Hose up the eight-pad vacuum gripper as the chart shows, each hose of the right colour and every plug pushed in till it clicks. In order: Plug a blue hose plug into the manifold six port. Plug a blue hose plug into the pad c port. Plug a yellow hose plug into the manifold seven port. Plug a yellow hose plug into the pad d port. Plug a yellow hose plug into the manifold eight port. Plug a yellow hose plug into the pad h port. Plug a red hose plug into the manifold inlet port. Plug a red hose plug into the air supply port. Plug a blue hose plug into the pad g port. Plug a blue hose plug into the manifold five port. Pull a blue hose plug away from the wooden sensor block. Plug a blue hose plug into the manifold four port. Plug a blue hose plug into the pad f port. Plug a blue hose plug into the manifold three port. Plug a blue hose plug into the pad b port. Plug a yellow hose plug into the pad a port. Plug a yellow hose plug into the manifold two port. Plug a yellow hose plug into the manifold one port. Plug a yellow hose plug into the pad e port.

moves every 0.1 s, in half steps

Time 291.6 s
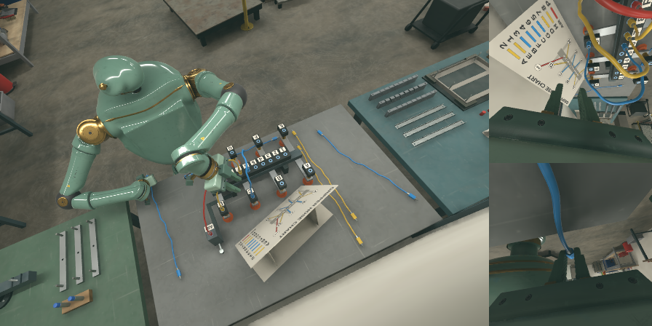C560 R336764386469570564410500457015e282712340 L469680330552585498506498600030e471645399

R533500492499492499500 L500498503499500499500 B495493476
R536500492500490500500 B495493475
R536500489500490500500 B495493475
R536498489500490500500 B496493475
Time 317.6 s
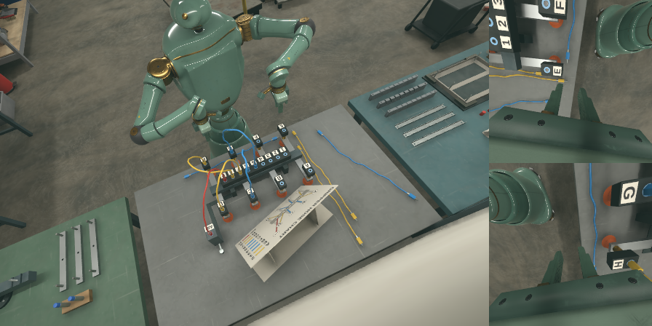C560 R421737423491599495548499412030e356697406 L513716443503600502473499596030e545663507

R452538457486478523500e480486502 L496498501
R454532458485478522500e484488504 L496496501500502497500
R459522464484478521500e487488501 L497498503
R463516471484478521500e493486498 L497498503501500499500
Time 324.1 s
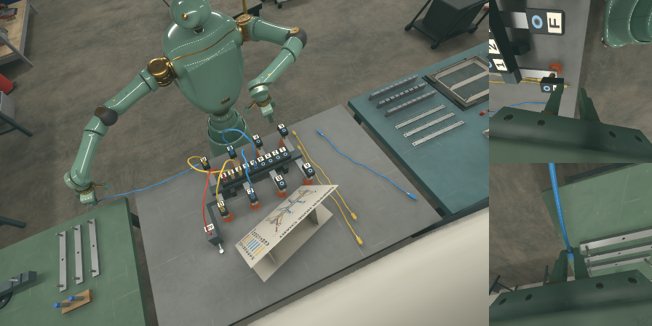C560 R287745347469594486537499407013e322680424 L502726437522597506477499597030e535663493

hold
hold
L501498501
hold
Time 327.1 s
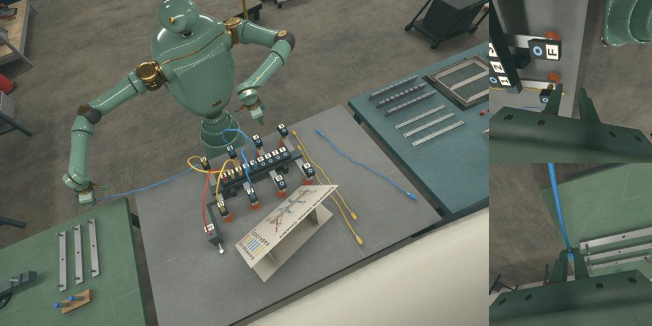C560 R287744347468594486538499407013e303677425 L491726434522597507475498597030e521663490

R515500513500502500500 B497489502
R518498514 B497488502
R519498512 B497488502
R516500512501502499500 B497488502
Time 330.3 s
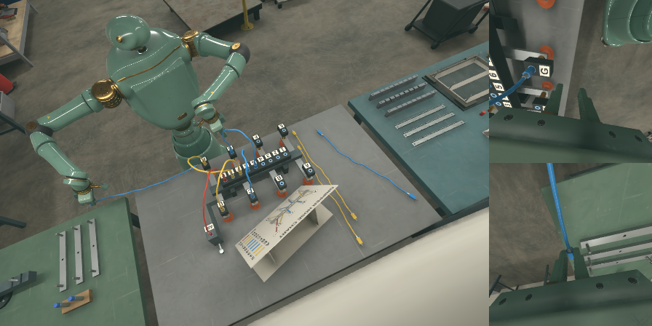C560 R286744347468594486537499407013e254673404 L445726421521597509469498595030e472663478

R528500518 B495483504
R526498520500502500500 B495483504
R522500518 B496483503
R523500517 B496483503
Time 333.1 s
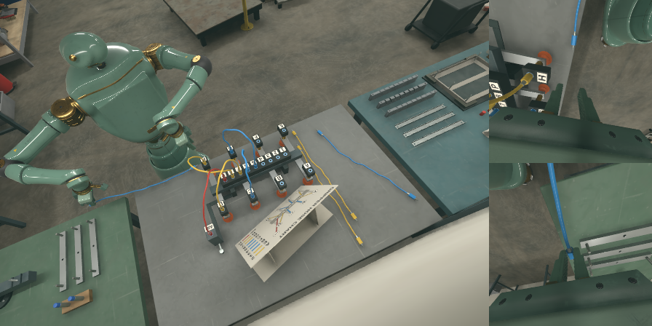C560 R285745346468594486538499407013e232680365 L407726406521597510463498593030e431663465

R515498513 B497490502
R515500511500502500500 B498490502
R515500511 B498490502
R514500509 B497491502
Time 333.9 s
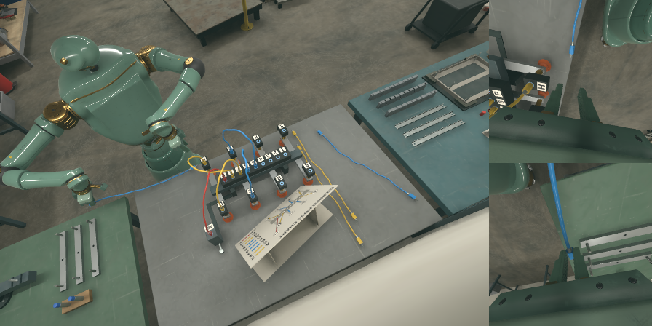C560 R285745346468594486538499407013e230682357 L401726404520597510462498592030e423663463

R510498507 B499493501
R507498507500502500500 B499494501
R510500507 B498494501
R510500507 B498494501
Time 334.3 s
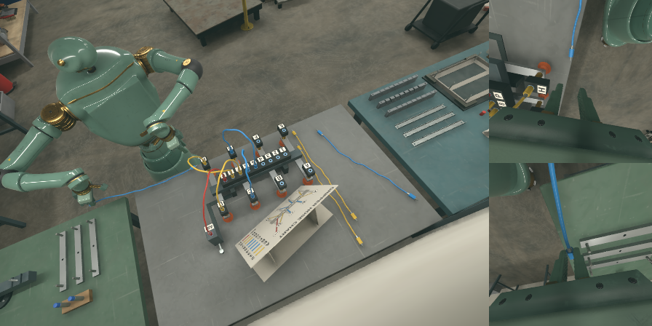C560 R285745346468594486537499407013e230682354 L399726402520597510461498592030e421663462

R505498506 B499495501
R507498505 B499496501
R507500505 B499496501
R504498504 B499496501
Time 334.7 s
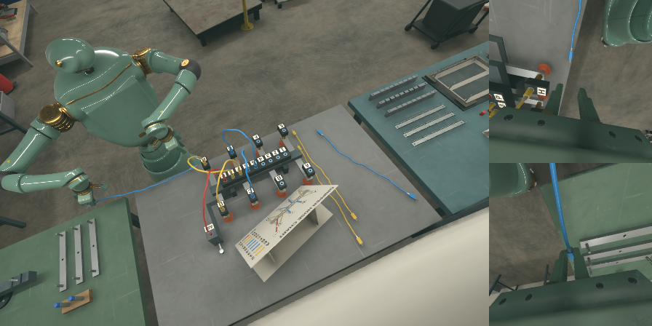C560 R286745346468594486537499407013e230683352 L397726402520597510461498592030e419663461

R503498503 B499497500
R503500503 B499498500
R503500503 B499498501
R503498503
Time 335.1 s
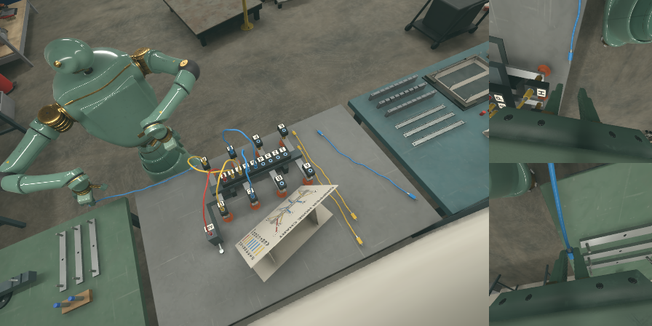C560 R285745346468594486538499407013e230683351 L396726401520597510461498592030e418663461

R501498501
hold
hold
hold
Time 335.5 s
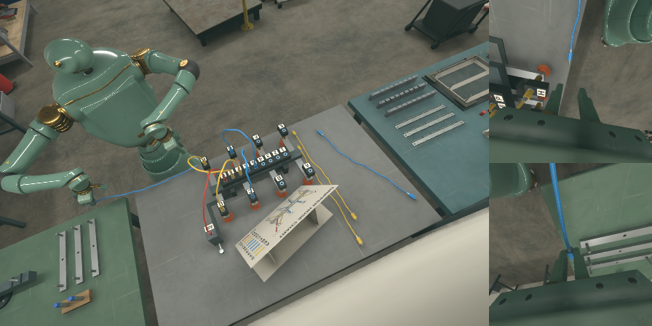C560 R285744346468594486538499407013e230683351 L396726401520597510461498592030e418663461

hold
L494534478502502493500
L488570457506504486500
L483580445508504482500
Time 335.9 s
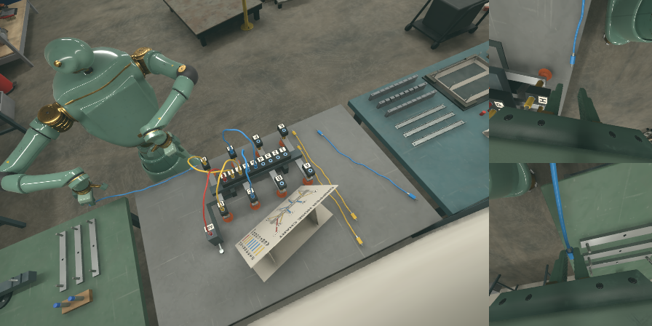C560 R285744347468594486538499407013e230683351 L395734397525596513462498593030e414668454

L481570447508502479500
L478550455508502473500
L473530465508502471500
L470512476510500469500
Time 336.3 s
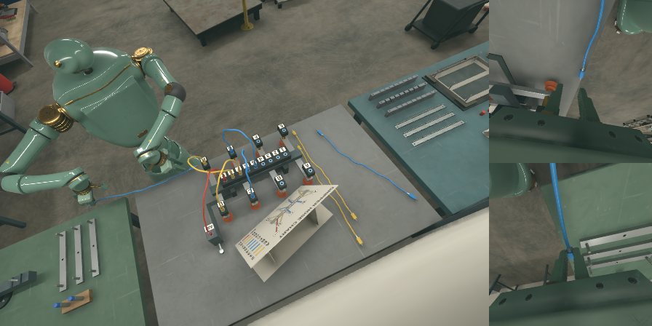C560 R285744346468594486538499407013e230683351 L390745387542589519463497593030e399675439

L471500486511500468500
L472496493511500468500
L476500495510498469500e429518470
L489516500507498478500e455538484
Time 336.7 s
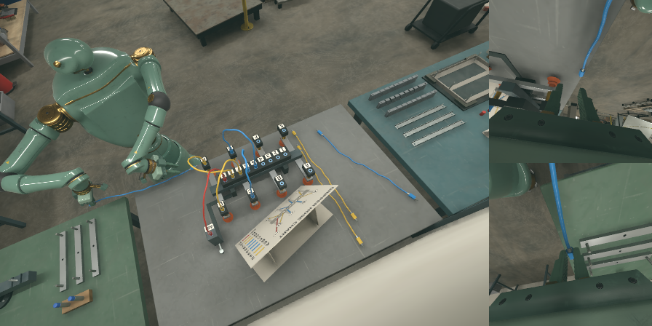C560 R285744346468594486538499407013e230683351 L384746385561575527461498592030e382677431

L503532503505500487500
L510534505
L510524505
L506512503
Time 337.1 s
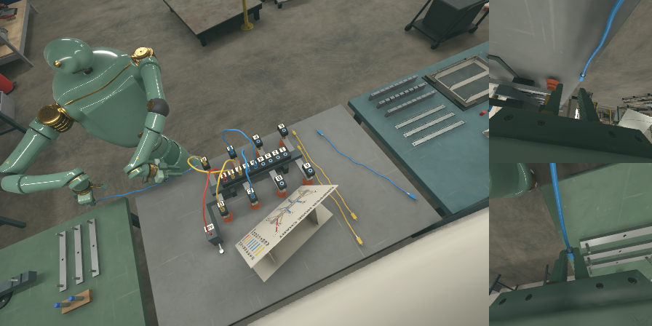C560 R285744346468594486538499407013e230683351 L385752385565571529461498592030e379684430

hold
hold
hold
L505506514499488499500
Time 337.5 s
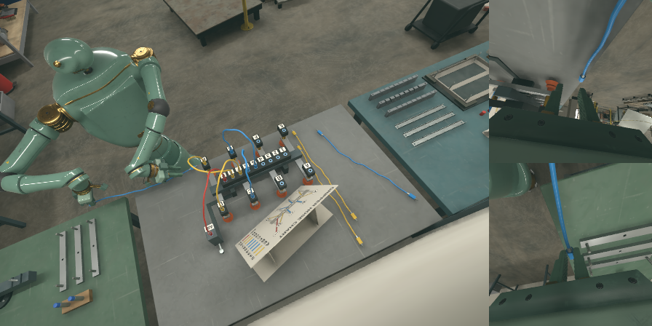C560 R285744346468594486538499407013e230683351 L385753385565571529461498592030e380684430

L510514526499476499500e508512506
L513518532500472500500e512524508
L516522532500474500500
L527534535500480500500
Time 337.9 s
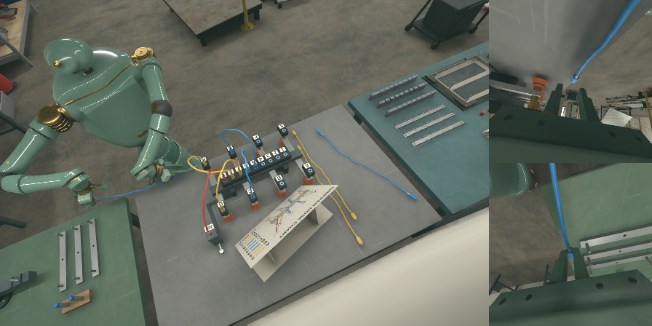C560 R285744346468594486538499407013e230683351 L388757392559570540445499583030e382688432

L535544536500486500500
L531540528
L522530518500498500500
L511518512
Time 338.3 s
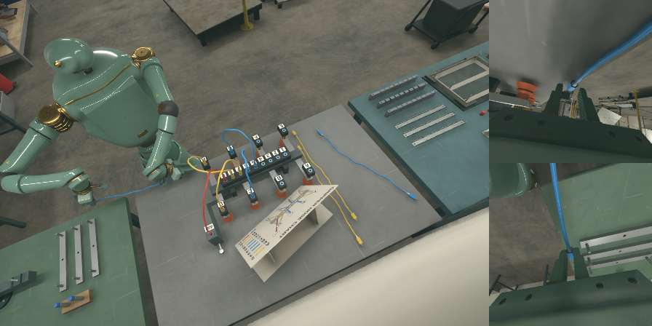C560 R285744346468594486538499407013e230683351 L395765397556570544439499579030e387693435

L505510506
L503504503
hold
hold
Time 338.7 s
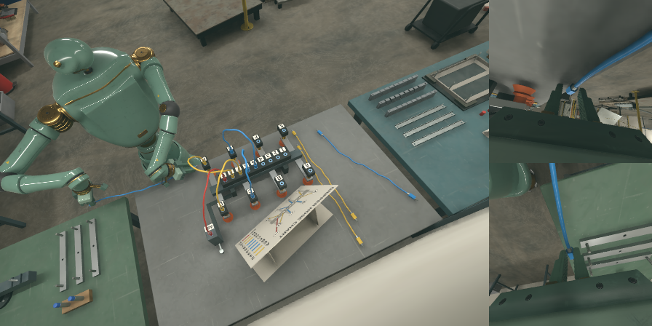C560 R285744346468594486538499407013e230683351 L396767398556570544439499579030e387694435

L500500500500500500470
hold
hold
hold
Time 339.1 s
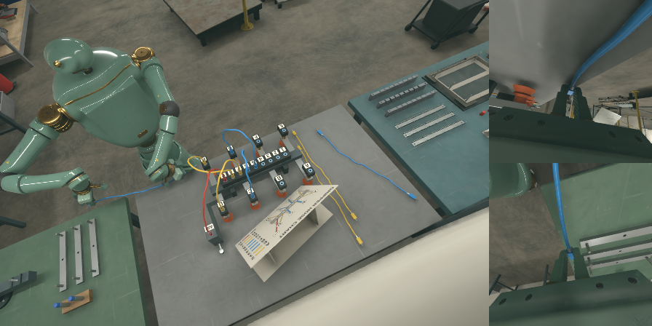C560 R285744346468594486538499407013e230683351 L396767398556570544439499579013e387694435

hold
hold
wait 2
R544498501495492510500 L512472513498498504500
R588498498491482519500 L527446527497498506500
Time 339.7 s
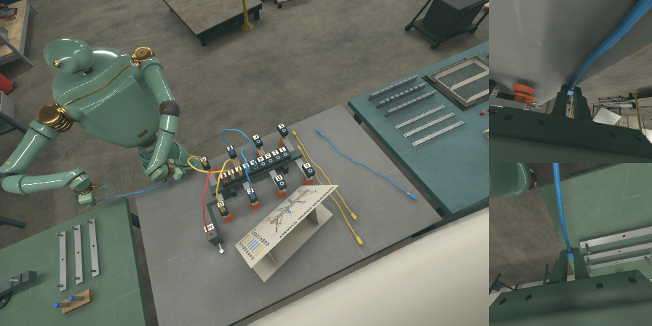C560 R288745346466593485540499408013e235684349 L396764399555571544439499579013e390692436

R610498499489478524500 L541442536494496508500
R610498502489478521500e651480473 L543450542494494508500
R608502502488478519500e652470488 L543456547494492508500
R605506499485478519500e650478507 L546464550495494510500
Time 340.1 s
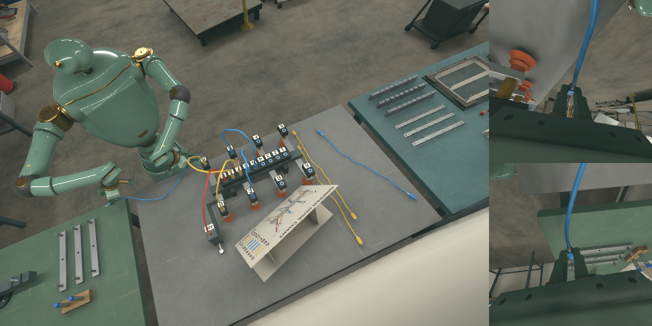C560 R309745346455585473552500415013e268681343 L404755406551576541437499578013e405680445

R599524499485480516500e635494520 L550470552494494511500
R591544496487480515500e618522531 L553474552491492511500
R579562495488482514500 L553478552491492511500
R568572497490484509500 L550482549493494510500
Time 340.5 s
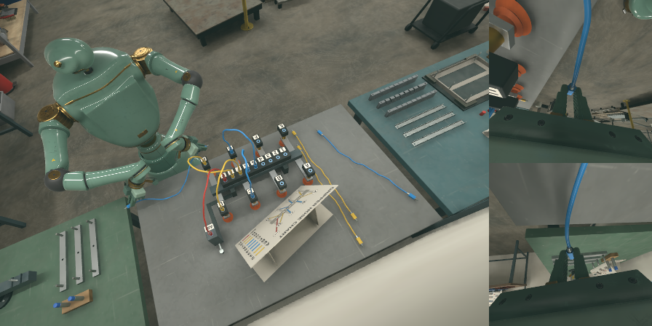C560 R331753345448573456565500424013e295685349 L417748419541583539433499574013e419675460

R547568501491488505500 L542490540494496508500
R525558501 L531498531496496504500
R510546502500496500500 L522500521497496503500
R500534503 L514502515497498503500
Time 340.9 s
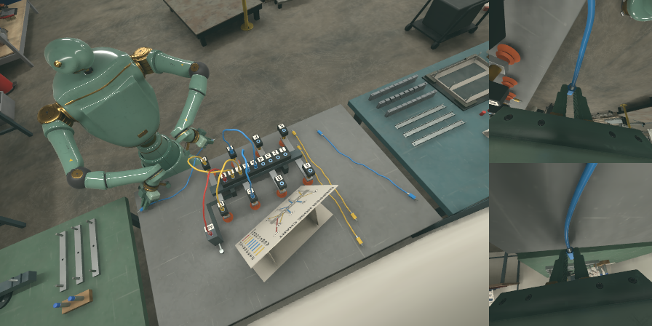C560 R339765345448570451569499427013e303696356 L424747425537585537431499573013e425674471

R498522504 L509502510
R498514504 L505500509499500501500
hold
hold
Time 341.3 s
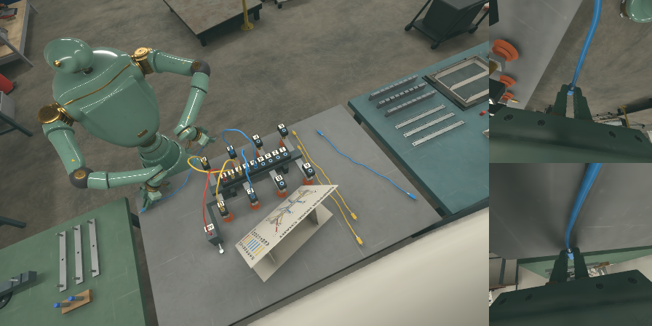C560 R339768345449569449569499428013e303698357 L425748428535587535431499572013e426675474

hold
hold
hold
L501500499
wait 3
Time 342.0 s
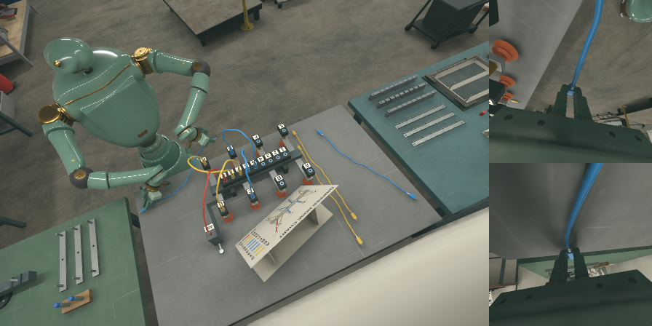C560 R339768345449569450569499428013e303698357 L426748427535587536431499572013e426675474

R497510503501502499517
hold
R500504500501500499500
hold
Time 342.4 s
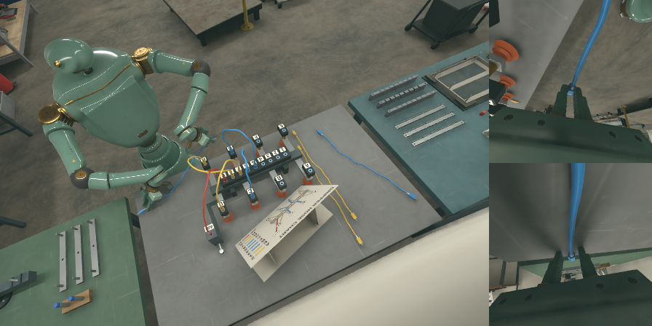C560 R339769345449570450569499428030e303699357 L426748427535587536431498572013e426675474

L500498500
hold
hold
hold
R486496491500510500500
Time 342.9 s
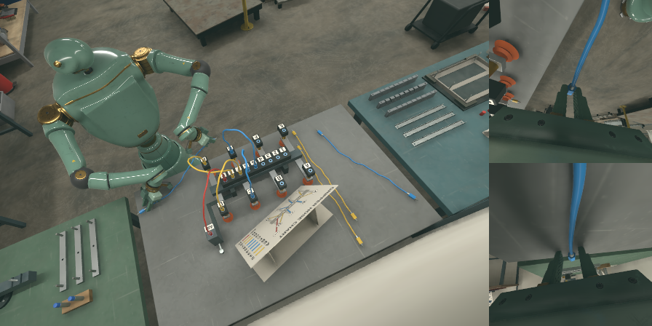C560 R339769345449570450569499428030e303699357 L426748427535587536431499572013e426675474

R478494482500518500500
R480498481500518500500
R486502488500512500500
R492504494500506500500
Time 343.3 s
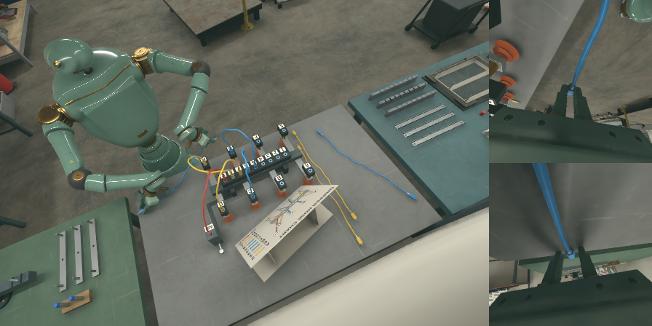C560 R335769342443570457560499420030e301698356 L426748427535587536431498572013e426675474

R496504498500502500500
hold
R499504499
R499504499500500500470
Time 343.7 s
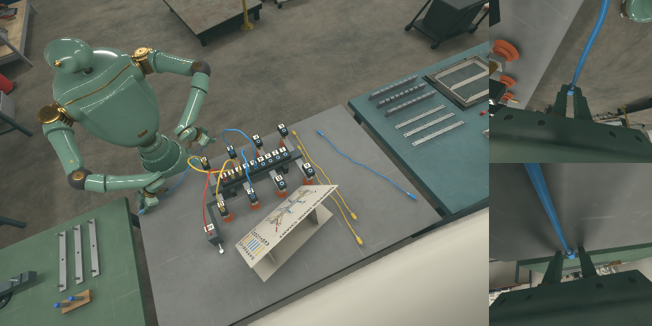C560 R335769342443570457559499419030e301698356 L426748427535587536431499572013e426675474

hold
hold
hold
hold
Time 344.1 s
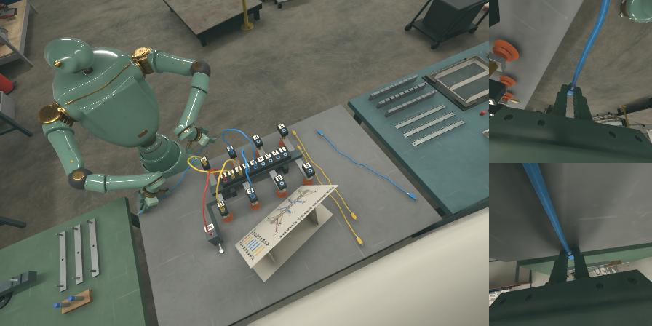C560 R335769342443570457559499419014e301698356 L426748427535587536431499572013e426675474

hold
R501470507503508494500 L495492488494498505500
R508438517508516488500 L493486477490498512500
R511436530511522482500 L491486476487498515500
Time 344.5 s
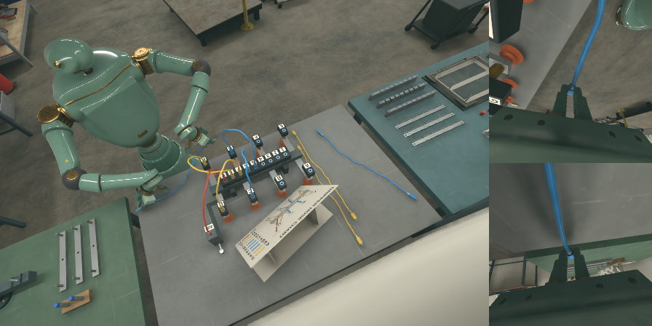C560 R336762344445575464553498415014e300693353 L425746424530590532430498571013e426675474

R512454540512526481500 L491488478485498514500
R516466545512528478500 L491488476485498514500
R521470543511530476500e485482489 L491486476485498514500
R518472543511530476500 L490484477485498514500
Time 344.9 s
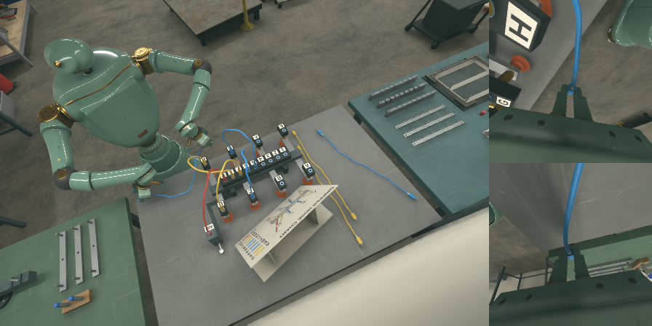C560 R340755353452586482534499406014e298686351 L423743419520595522429499570013e427675477

R515474543510528475500 L488480481487498515500
R514474542508526473500 L486478485487498515500
R511474539507526472500 L486478488485500514500
R513476537505526473500 L485474492485500514500
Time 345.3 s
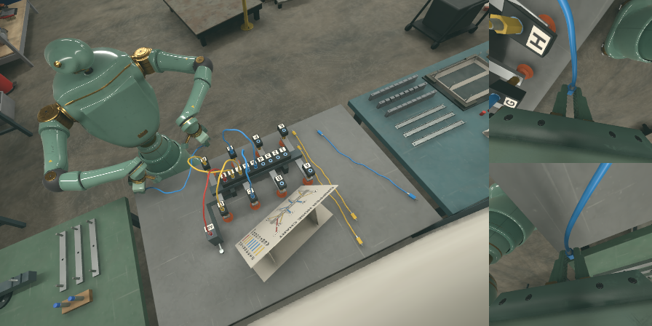C560 R343750361466594493516499401013e291683348 L421739416511599513429498570013e428675480

R513478537504526472500 L483470496485500514500
R514480539503524470500 L482468498485500514500
R514480536503524470500 L480468499487500515500
R514480533500524470500 L479468503487500515500
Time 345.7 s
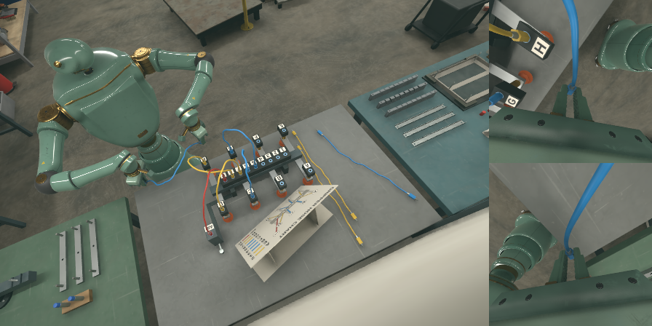C560 R347744370489599500495499400013e284683346 L417732415499600501429499570013e430674486

R514480533499524469500 L478466506485500514500
R513478535497522470500 L481466506485500514500
R510476534497520473500 L484468504488500514500
R505486520498514483500 L490480501494500508500
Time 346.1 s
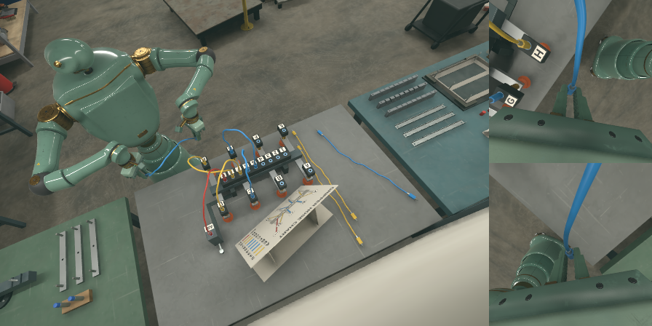C560 R350740377510599498479500402013e279682344 L413725416490599491429499570013e431673493

hold
R500500500
hold
hold
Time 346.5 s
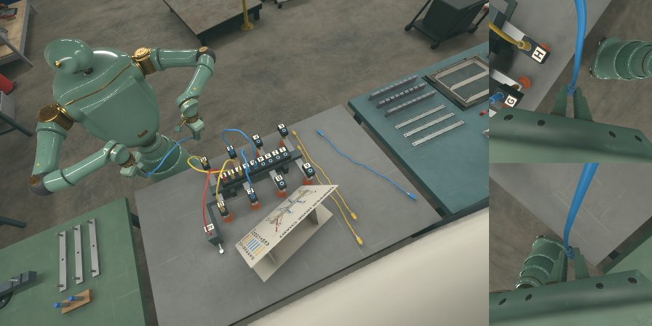C560 R350740377511599498478500403013e278683344 L413725416489599491429498570013e431673493

hold
hold
L499500501
hold
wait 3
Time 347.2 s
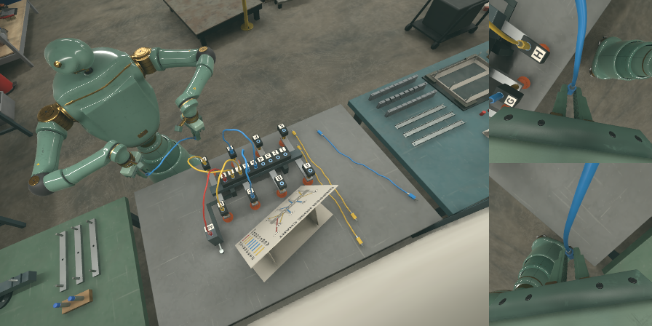C560 R350740377511599498478500402013e278683344 L413725416489599491429498570013e431673493

B500501499
B500504498
B501509495
B502514492
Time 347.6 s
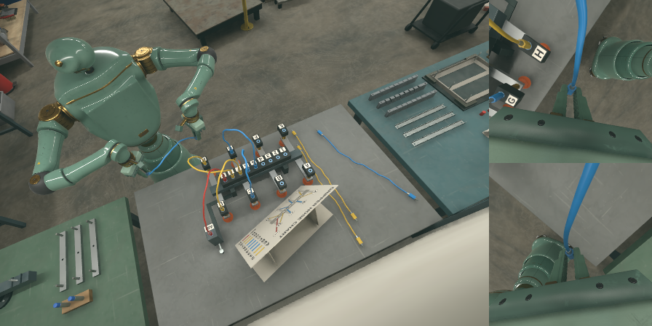C560 R351740378511599498477500403013e279683346 L414725417489599492430499571013e433673494

B502520490
B502525487
B503529484
B504534482
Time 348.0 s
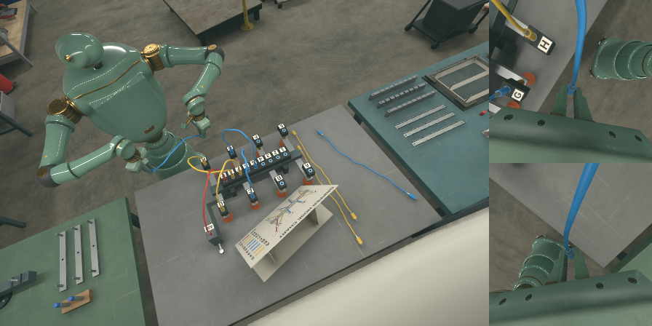C560 R356740383511599497473500404013e282683353 L421725419489599492433499574013e442673495

B505539479
B505542477
B505547475
B506550473
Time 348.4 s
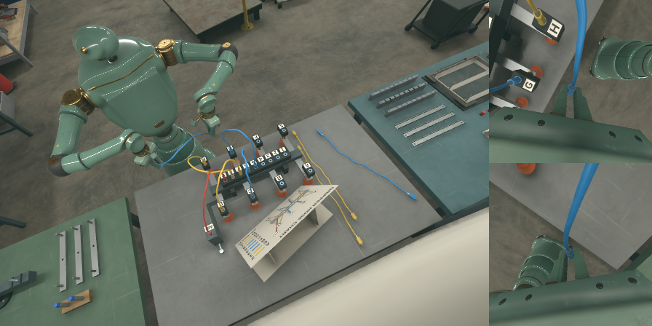C560 R365740390511599496466500406013e289683365 L432725421488599493438498579013e458673496

B507554471
B507556469
B507559468
B507561467
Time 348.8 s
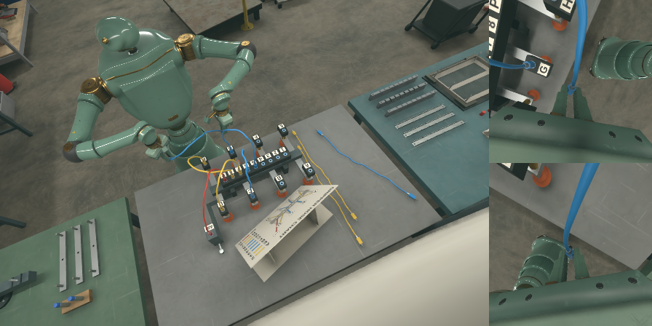C560 R378740398510599495457500410013e299683380 L448725423488599494446498584013e479673495

B508563466
B508565465
B508565465
B509566464
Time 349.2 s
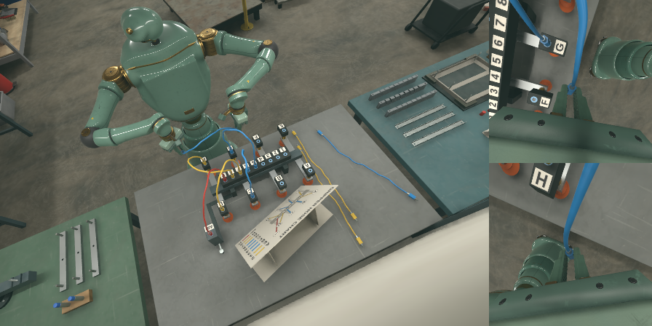C560 R393740406510599494448500415013e312683397 L465725424487599495455498589013e504673492

B509566464
B508566464
B508565465
B508564465
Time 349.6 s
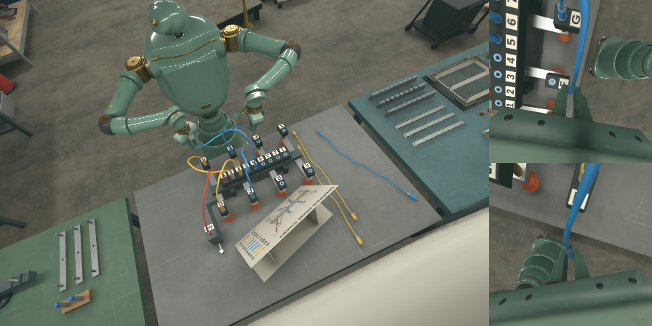C560 R409740413509599493439500421013e328683412 L482725423487599497465498594013e528673486

B508563466
B507561467
B507559468
B507556470
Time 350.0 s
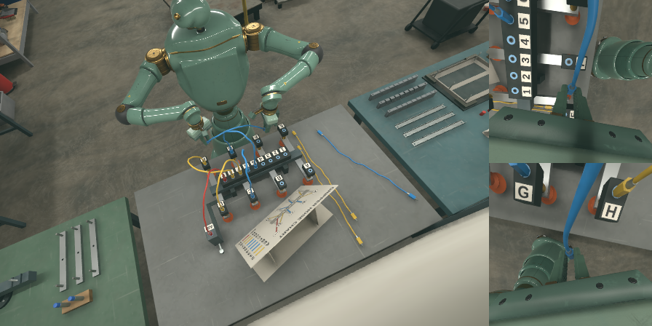C560 R424740418508599492431500427013e344683425 L498725420486599498475498597013e551673478

B507553472
B506549473
B505546475
B505542477
